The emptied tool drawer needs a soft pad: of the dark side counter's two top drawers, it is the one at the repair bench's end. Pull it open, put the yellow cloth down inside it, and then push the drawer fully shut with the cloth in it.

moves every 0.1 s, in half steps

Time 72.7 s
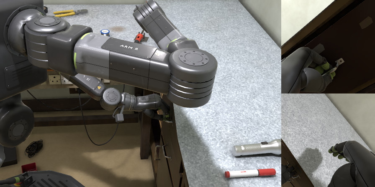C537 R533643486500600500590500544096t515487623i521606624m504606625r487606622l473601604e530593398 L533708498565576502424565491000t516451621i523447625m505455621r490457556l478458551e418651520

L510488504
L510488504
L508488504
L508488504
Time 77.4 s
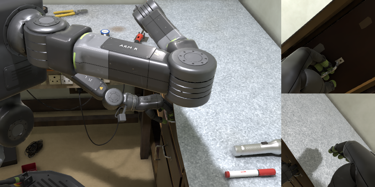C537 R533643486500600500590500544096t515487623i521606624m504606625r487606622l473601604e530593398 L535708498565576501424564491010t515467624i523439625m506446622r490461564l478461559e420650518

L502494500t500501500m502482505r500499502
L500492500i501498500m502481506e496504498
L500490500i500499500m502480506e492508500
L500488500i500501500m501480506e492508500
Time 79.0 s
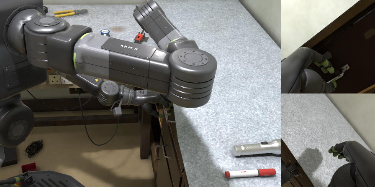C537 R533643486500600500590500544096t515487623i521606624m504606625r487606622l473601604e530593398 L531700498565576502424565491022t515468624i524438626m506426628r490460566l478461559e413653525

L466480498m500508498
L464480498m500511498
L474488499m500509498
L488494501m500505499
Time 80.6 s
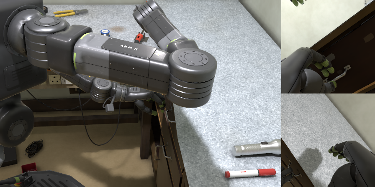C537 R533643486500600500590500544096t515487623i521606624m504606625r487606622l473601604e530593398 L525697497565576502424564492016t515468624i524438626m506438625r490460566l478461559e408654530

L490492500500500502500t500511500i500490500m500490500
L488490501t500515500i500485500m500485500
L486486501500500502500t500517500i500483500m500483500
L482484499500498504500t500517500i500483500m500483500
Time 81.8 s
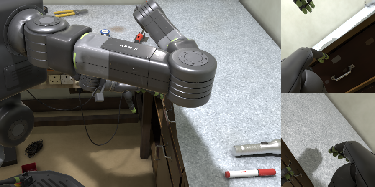C537 R533643486500600500590500544096t515487623i521606624m504606625r487606622l473601604e530593398 L514688497558582504419558490096t515512623i524394624m506394625r490460566l478461559e404649541

L478474501500500506500
L478472501502498506500
L478474501502498506500
L480472499
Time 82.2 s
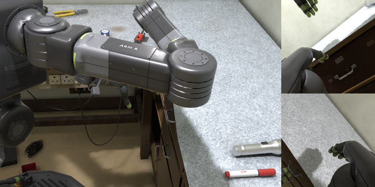C537 R533643486500600500590500544096t515487623i521606624m504606625r487606622l473601604e530593398 L510683497554584505417555490096t515512623i524394624m506394625r490460566l478461559e404646544

L482474501500500504500
L482474501500500506500
L484476503
L486478501500498504500e507484514
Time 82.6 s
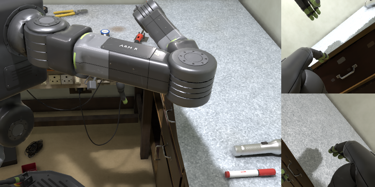C537 R533643486500600500590500544096t515487623i521606624m504606625r487606622l473601604e530593398 L507679498552585505415552490096t515512623i524394624m506394625r490460566l478461559e403644547

L488480501500498504500
L490482498
L490486500
hold
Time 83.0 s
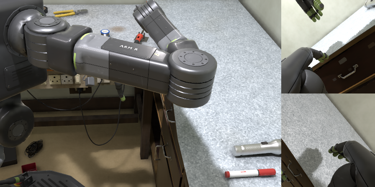C537 R533643486500600500590500544096t515487623i521606624m504606625r487606622l473601604e530593398 L505676497550586505414551490096t515512623i524394624m506394625r490460566l478461559e404642549

L496494502
hold
hold
hold
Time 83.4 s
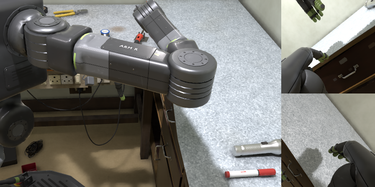C537 R533643486500600500590500544096t515487623i521606624m504606625r487606622l473601604e530593398 L505675498550586505414551490096t515512623i524394624m506394625r490460566l478461559e404642550

hold
hold
hold
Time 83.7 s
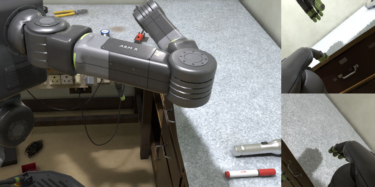C537 R533643486500600500590500544096t515487623i521606624m504606625r487606622l473601604e530593398 L505675498550586505414551490096t515512623i524394624m506394625r490460566l478461559e404642550

hold
hold
hold
hold
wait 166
done
